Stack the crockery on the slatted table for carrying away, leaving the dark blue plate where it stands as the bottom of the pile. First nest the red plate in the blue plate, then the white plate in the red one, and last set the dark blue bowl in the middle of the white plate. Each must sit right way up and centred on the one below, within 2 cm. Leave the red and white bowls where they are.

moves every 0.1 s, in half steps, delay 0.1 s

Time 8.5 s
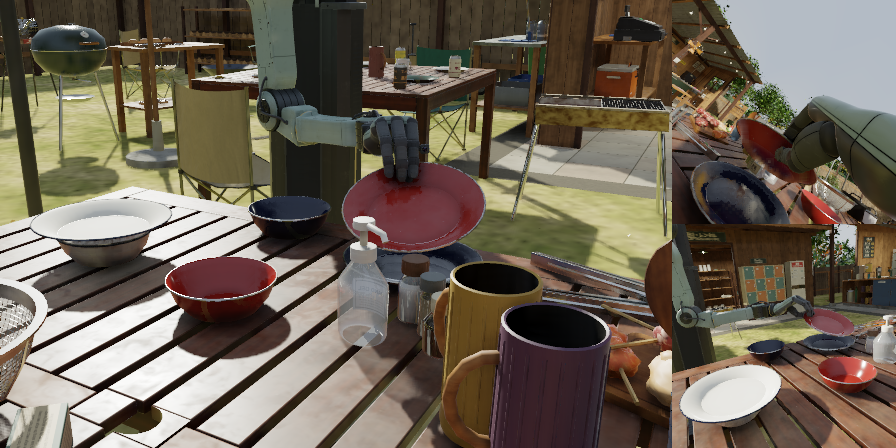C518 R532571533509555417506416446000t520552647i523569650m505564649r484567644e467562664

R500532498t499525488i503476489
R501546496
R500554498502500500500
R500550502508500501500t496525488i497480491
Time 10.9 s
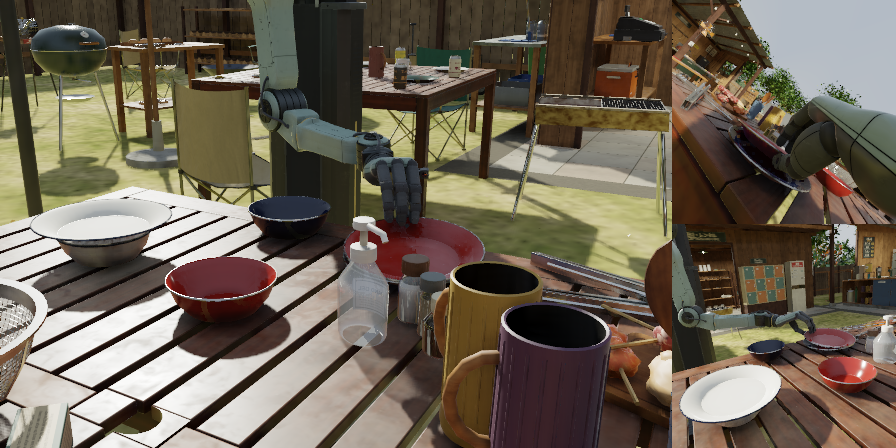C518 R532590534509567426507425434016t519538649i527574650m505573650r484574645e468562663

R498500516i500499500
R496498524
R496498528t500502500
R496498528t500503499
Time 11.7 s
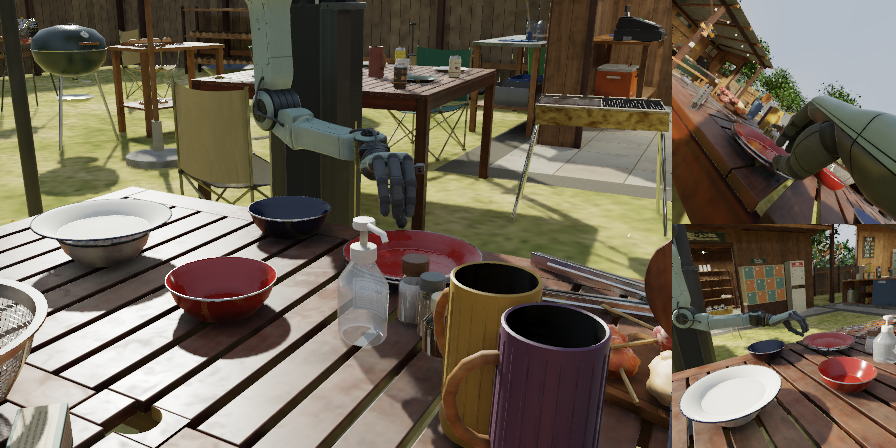C518 R531590542509567426507425434015t519539648i527573650m505573650r484573645e463563669

hold
hold
R500482500504502501500
R498462498510504501500t500498500i500502500m501503500r500503500
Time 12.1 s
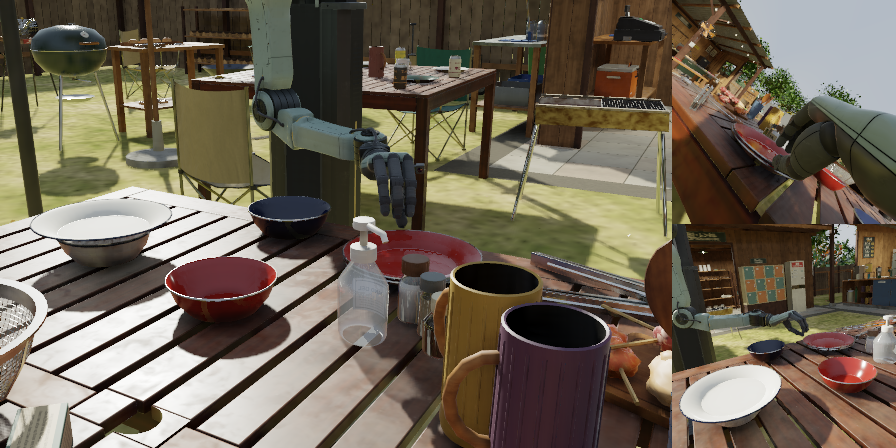C518 R531589542508568427507426433015t519539648i527573650m505573650r484573645e464563669

R492446497514506502500t500495500i500505500m501505500r500506500
R486438496516508500500m500505500r500505500
R477432494520510501500t500498500i500502500m500502500r500502500
R454428495524514502500t500497500i500504500m500503500r500503500
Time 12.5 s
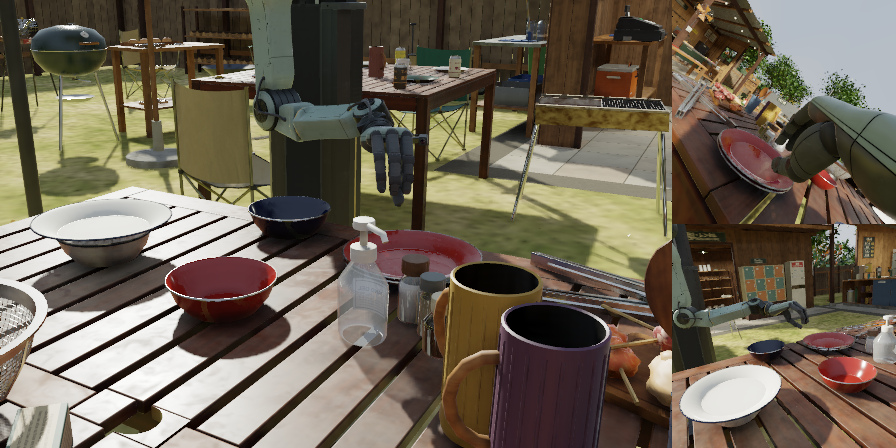C518 R527576541503576435503435424024t519535648i527577650m505578650r484578646e465563667

R434434498526520500500t500496500m500504500r500504500
R419448502526522500500r500503500
R409462502524524500500t500498500
R401474501520526499500t500497500i500503500m500503500r500503500
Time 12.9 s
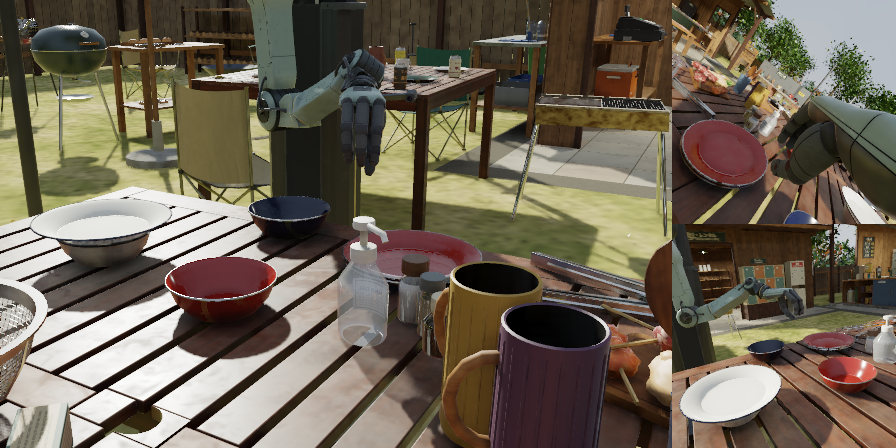C518 R510564542496587452490451413031t519531648i527581650m505581650r484582646e467562663

R397482501516526498500
R394490502512526500500
R394496504506528501500
R394502504502528502500
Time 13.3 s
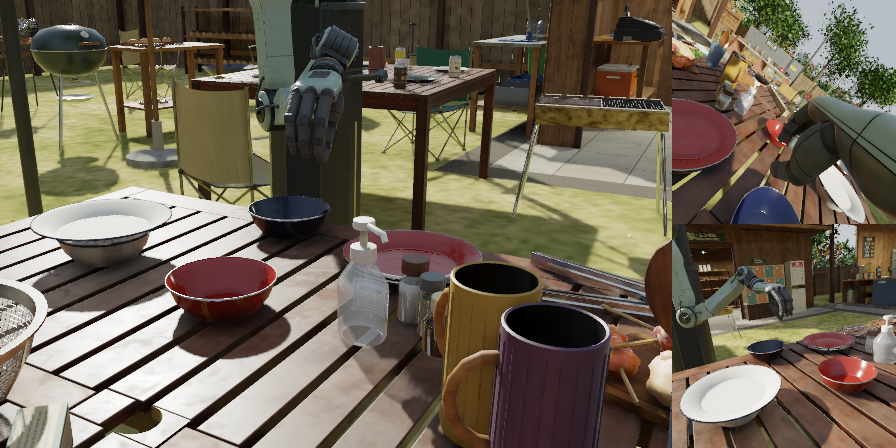C518 R487562543489592461473460412036t519529648i527583650m505584650r484584646e465562662

R396510505497528504500
R396514505493528505500
R398518507489526506500
R398520507487526508500
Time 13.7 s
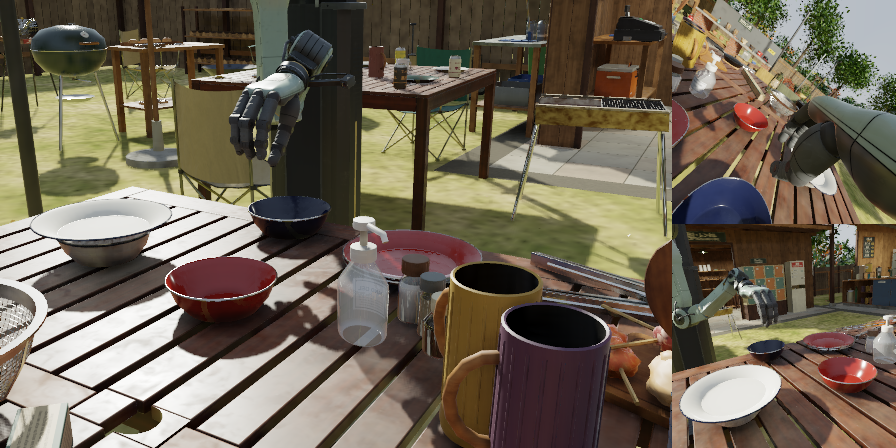C518 R464564545480590461458456421036t519529648i527583650m505584650r484585646e462563668

R398524507486526510500
R400528507486526512500
R404528506486526512500
R410528507486524514500
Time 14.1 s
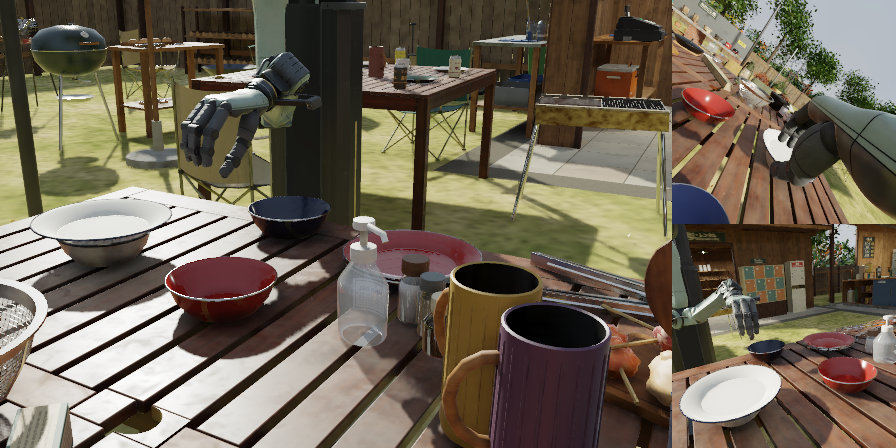C518 R442569546466584458447446435036t519529648i527583650m505584650r484585646e460563674

R422524505486520514500
R445520504488514510500
R467512503493510507500
R486506502
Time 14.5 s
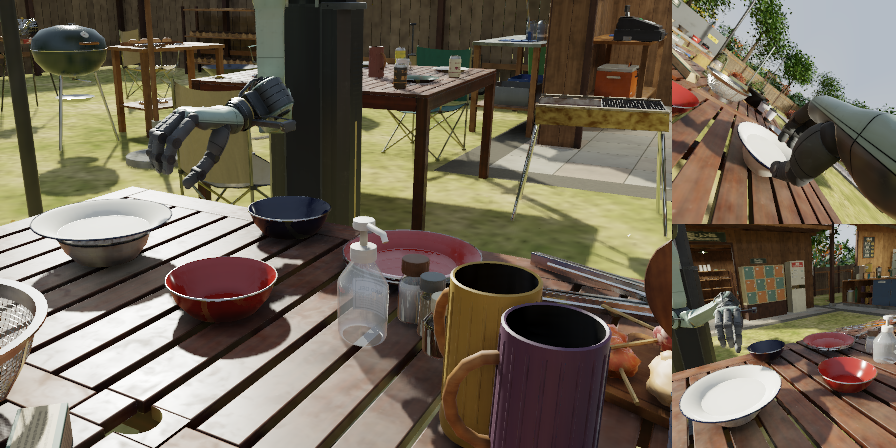C518 R429573547456578456444438445036t519529648i527583650m505584650r484585646e460563676

hold
hold
hold
R497512495497500504500
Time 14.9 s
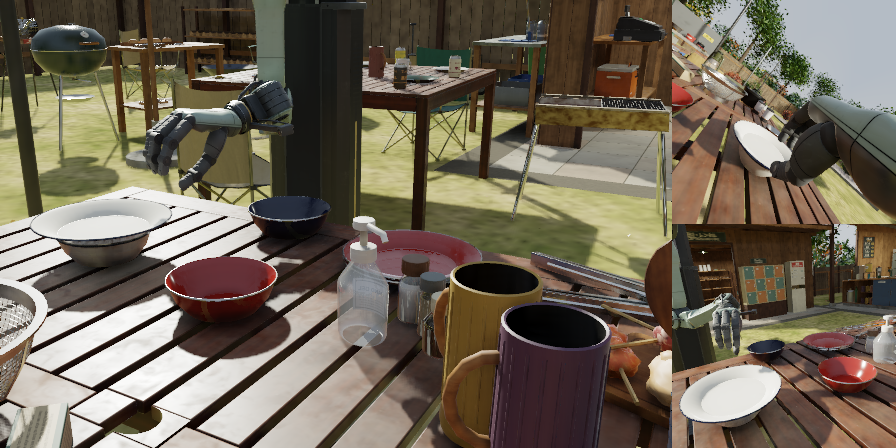C518 R428574547455577455445437446036t519529648i527583650m505584650r484585646e460563676

R491526491493500507500
R482540485488500512500
R477548480486500514500t501502500i500499500m500498499r500498500
R477548478488500510500t501503500r500497500
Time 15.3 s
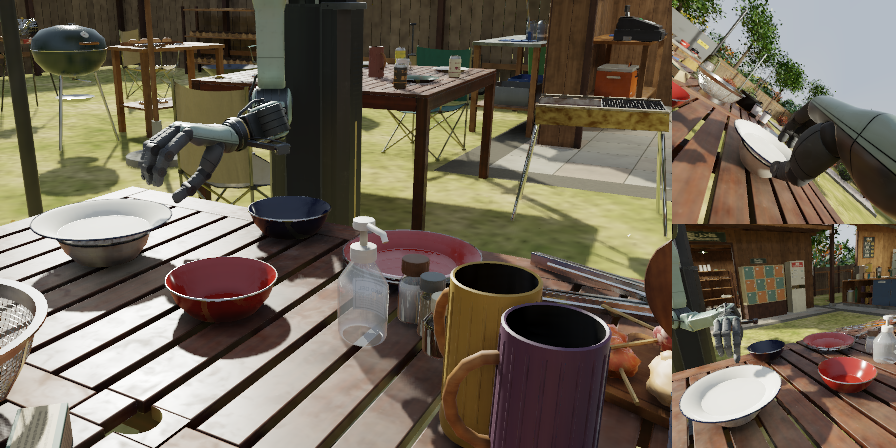C518 R425581543449570450450429451035t519529648i527583650m505584650r484584646e460563676

R479542479493500507500t501511498i500495499m500496499
R480530483t500501500i500498500m500499500
R486520486t500507499i500496500m500498500
R491510493t500495501i500501501m500500501
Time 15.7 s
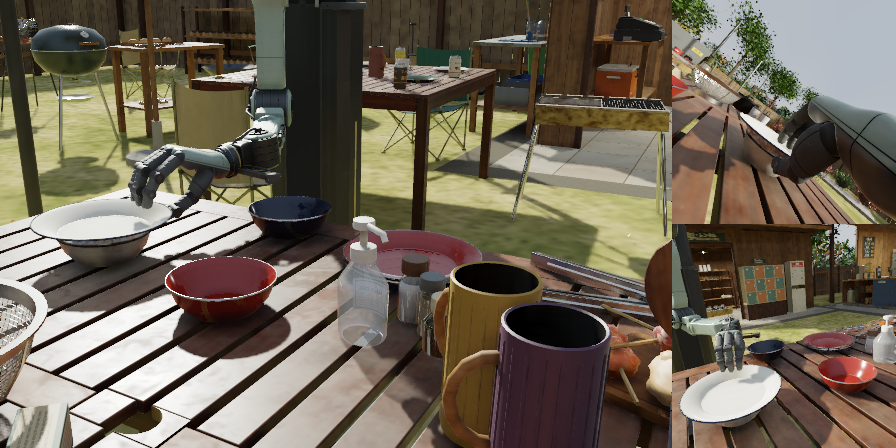C518 R420589539447567448452426453025t520536648i527579650m505581649r484582646e461563672

hold
hold
Rt500500501i500498500m500498500r500498500
Rt500504501i500494500m500495500r500495500
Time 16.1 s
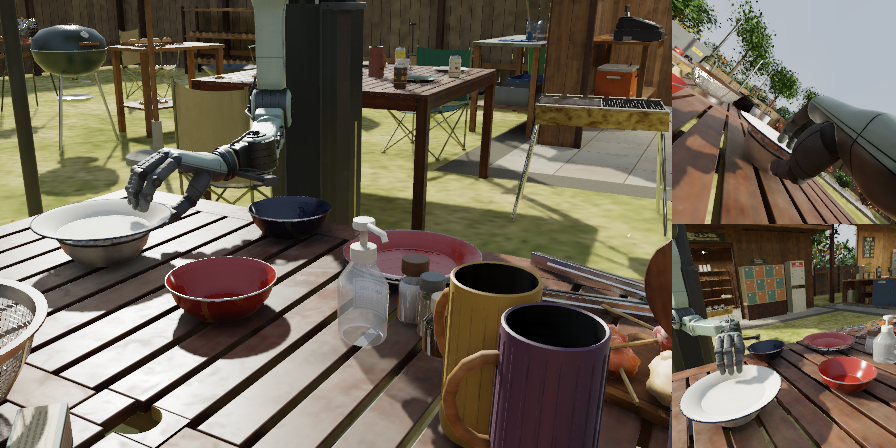C518 R420588539447567448452426453030t520531649i527580650m505580650r484581646e461563671

Rt500505500m500495500r500495500
Rt500506500i500494500m500495500r500495500
Rt500506500i500494500m500494500r500495500
Ri500494500m500495500r500495500
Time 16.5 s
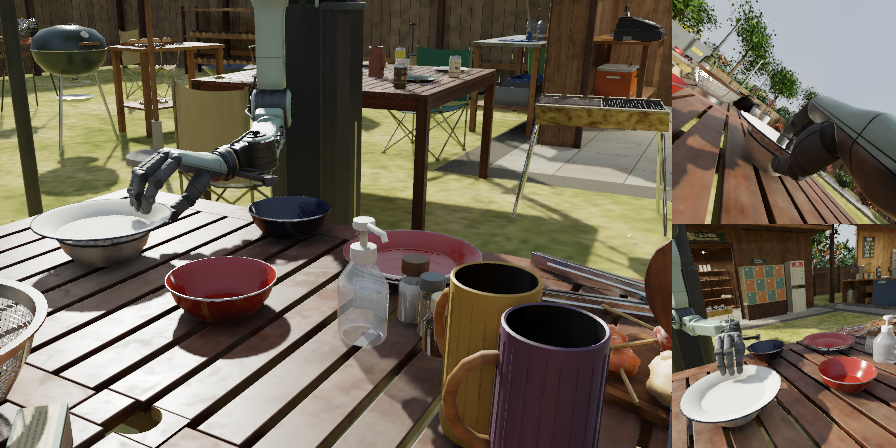C518 R420588539447567448452426453016t520538649i527573650m505574650r484575646e461563671

Rt500505500i500494500m500494500r500495500
Rt499506500i500494500m500494500r500495500
Rt499506500i500493500m500494500r500494500
Rt500506499i500499499m500494499r500500499
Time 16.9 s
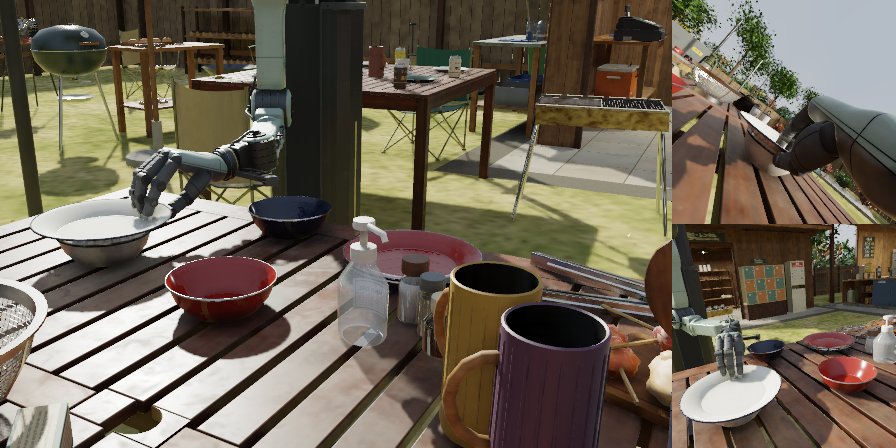C518 R420588539447567448452426453003t519544649i527567651m505567650r484569646e461563671

Rt500502499i500498499m500499499r500499499
Rt501514495i500490496m500496498r500497499
Rt503526489i499482493m501493496r501496499
Rt504534484i499477490m501489495r501495498
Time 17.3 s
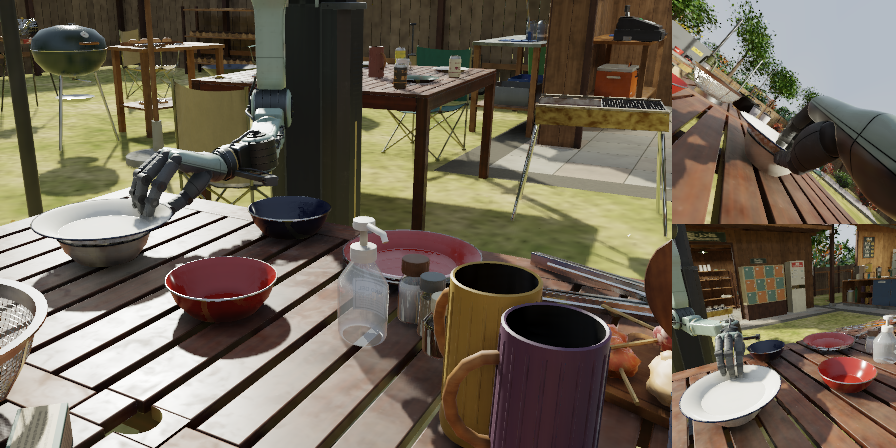C518 R420588539447567448452426453000t520546648i527565650m505566650r484569646e461563671

Rr501494498
R500498500r500495498
R502484500498500502500
R502466502495500503500
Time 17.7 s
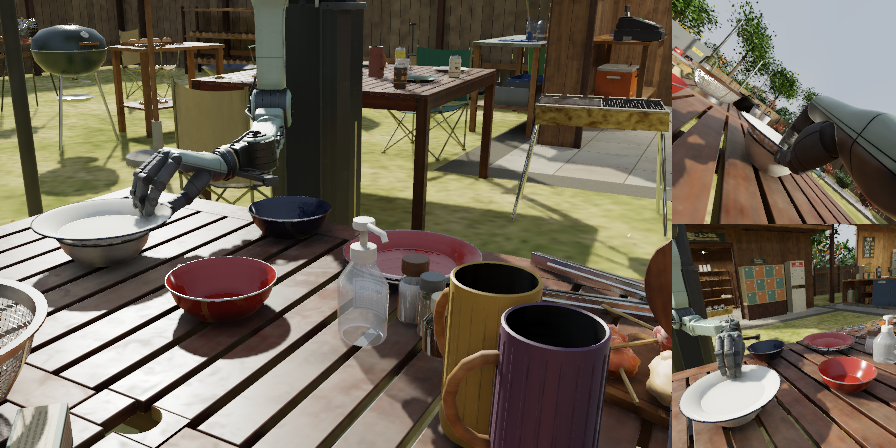C518 R420587539446566447453425454000t520547648i522564650m506565650r484568645e461563672

R503444505493500505500
R505426505491500509500
R511416506490500511500
R519416505490498511500t502530486i504476490
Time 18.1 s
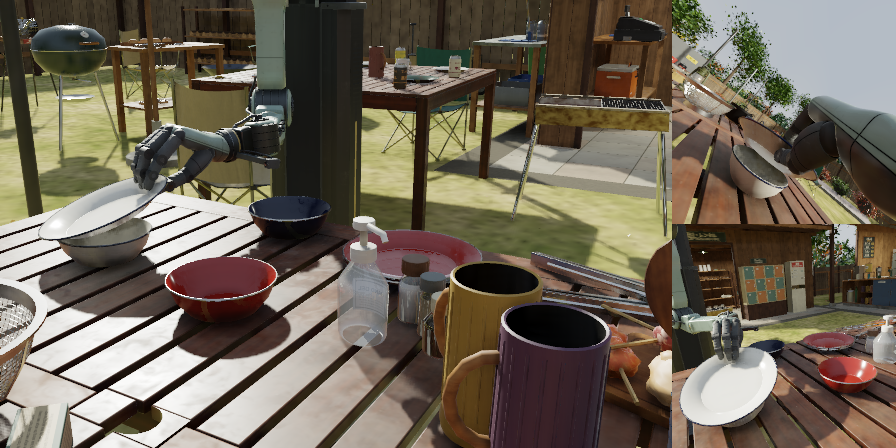C518 R422572540443560444458420458000t521549647i522566650m506565650r484566644e460563674

R540426502491492509500
R563442499491484507500
R579464498493480505500
R591482498497478504500t499530486m500490494
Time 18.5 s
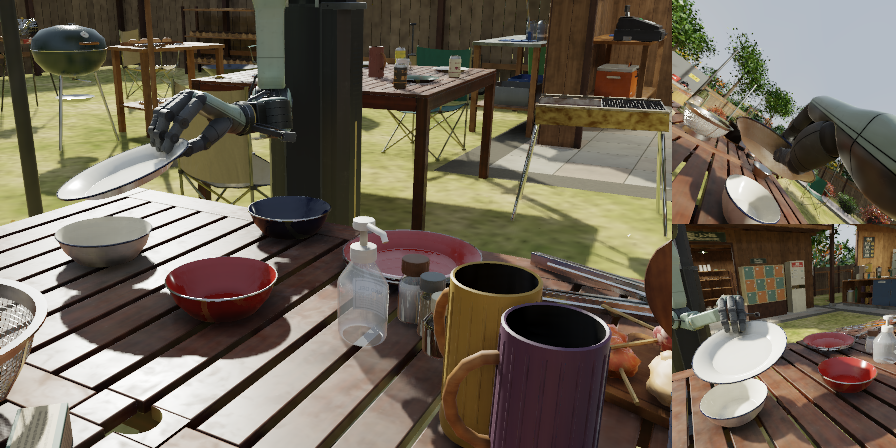C518 R434559540446554435466416459000t522549647i525566651m506565650r484566644e460563677

R598492495498476502500
R598498495498476500500
R596500494500474500500
R598502495500474500500t498529487i500475489
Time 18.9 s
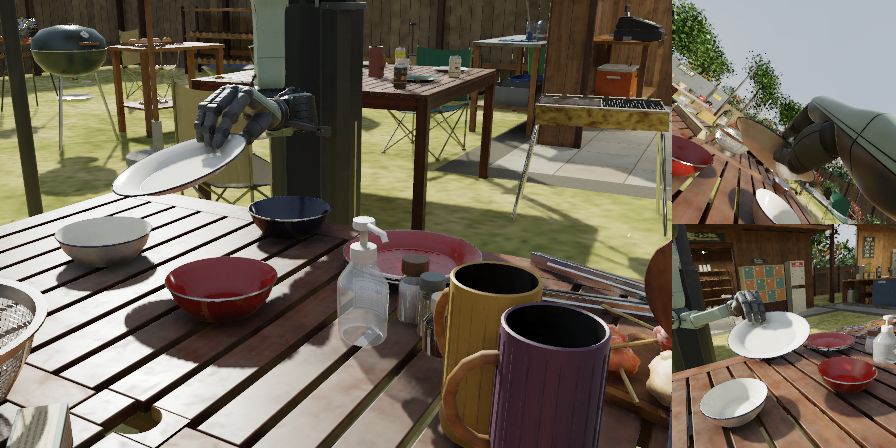C518 R456558538458553426474415453000t522549647i525566651m505565650r484566644e459563678

R598506495500474500500
R598508495500476500500
R596510494500476498500t496531486i497478490
R596512494500474498500
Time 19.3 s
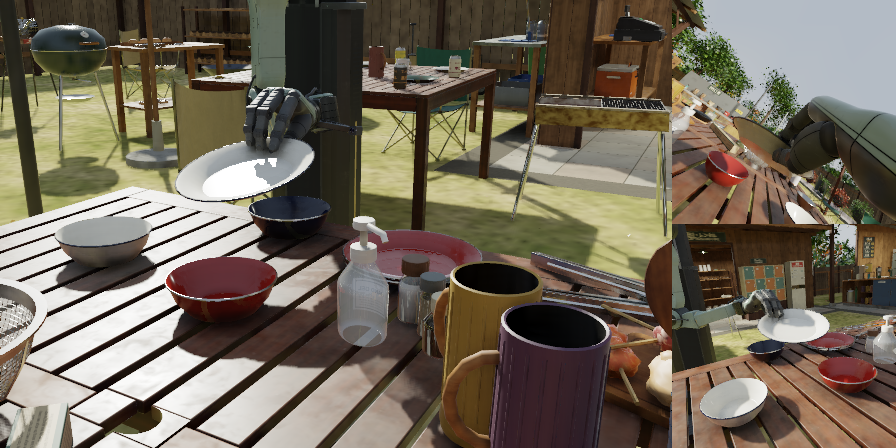C518 R479560537472554420483416449000t523547648i531565651m505565650r484567645e458563677

R598512493498474500500t495532485i495480491
R596512492498474500500i490486494m501490495
R596516494500474500500
R596518494500476500500t499534484i493483492
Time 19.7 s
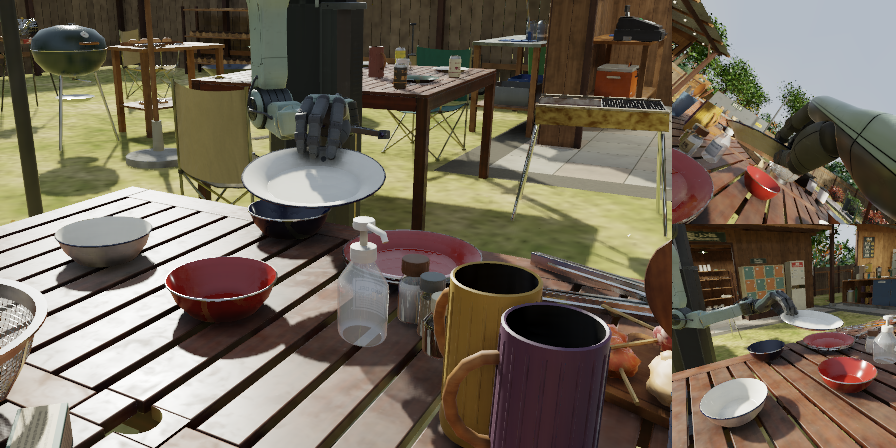C518 R501563535488554416493416447000t517546648i529565651m505565650r483569646e460563673

R596516494500476498500t502533485i497479490
R594516494502474498500
R588516493502476500500
R578516494500480500500
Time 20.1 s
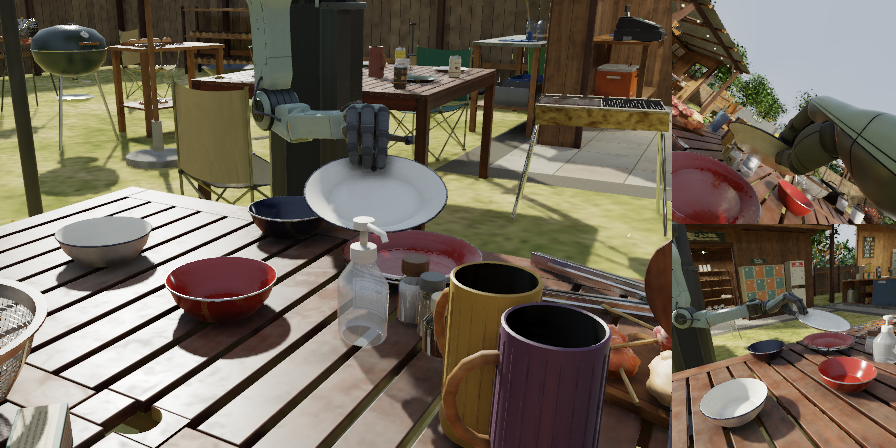C518 R522566534502555416502416445000t517547648i528565650m505565650r483569646e464563667

R557512496500484498500
R535508497500490498500t504532485
R516502498498494500500
hold
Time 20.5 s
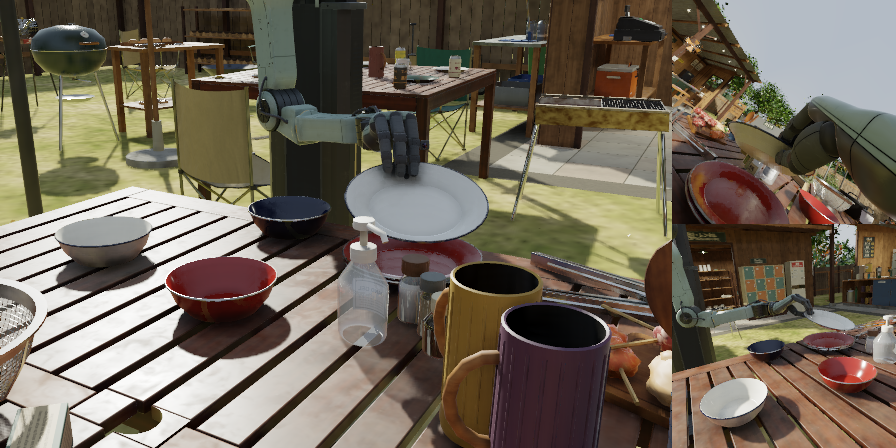C518 R532568533509555417506416446000t517547648i528565650m505565650r483569646e467562664

R498498502
hold
R498500500
R498512500
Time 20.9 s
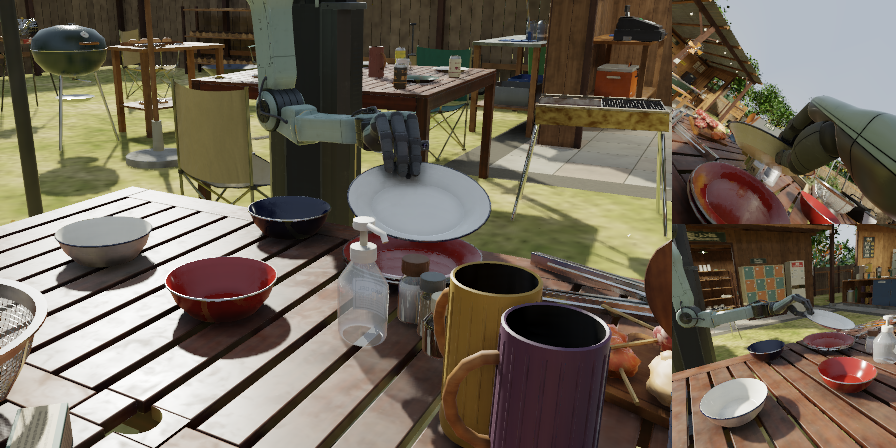C518 R532569533510555417506416446000t517547648i528565650m505565650r483569646e466563665

R500526502t505532485r501494498
R497540504
R497552504
R497552504504500501500
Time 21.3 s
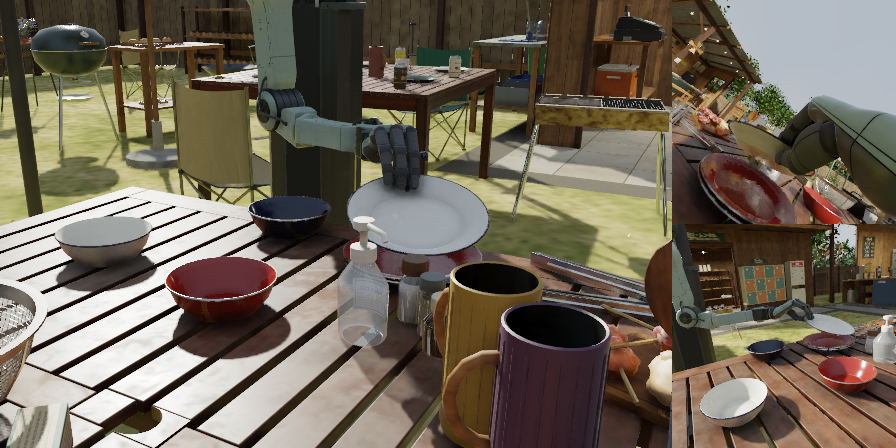C518 R531577534510554417506416446000t518547648i528565650m505565650r484569646e466563665

R499546504510500501500
R499536504516500502500
R499526504518500501500t506532486i498478490
R499516504514500500500
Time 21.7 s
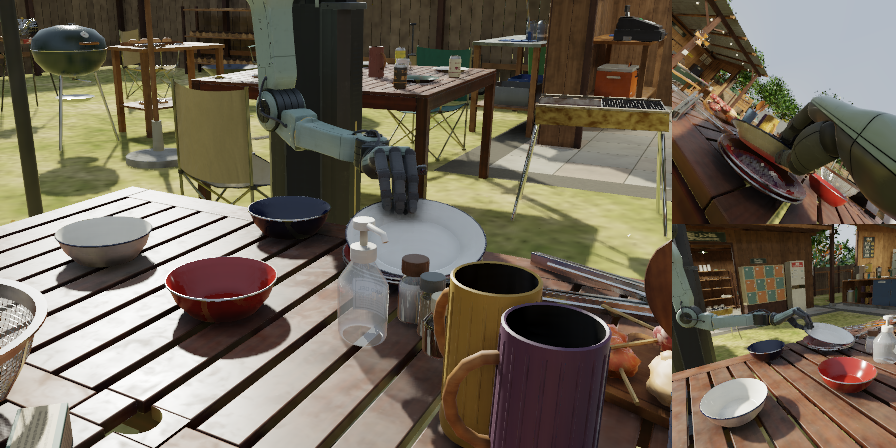C518 R531586535509563423507422437000t518546648i528564650m505564649r484568645e467562664

R500510502510500501500
Rt505534485i496480491
hold
R500500500
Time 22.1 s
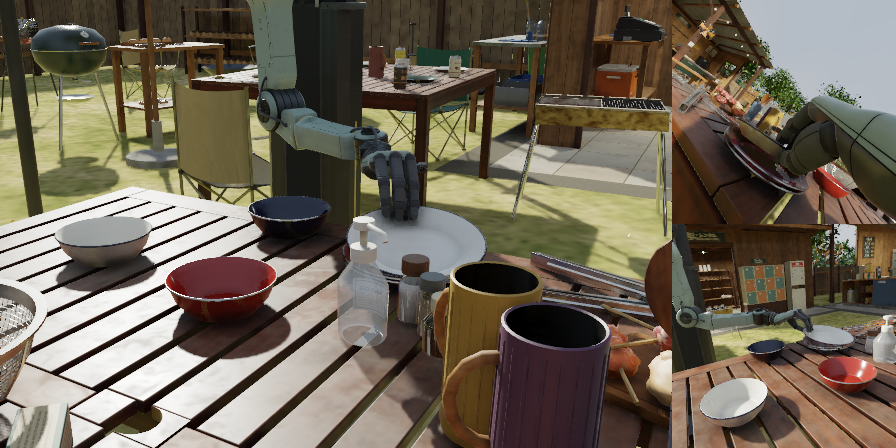C518 R531588535509567426508425434000t519545649i530563650m505563649r484567645e467562664

hold
Rt504527489i496484493m500494497r500498499
Rt501509497i498495498m500498499r500499500
Rt500499500i501500500m500501500r500501500
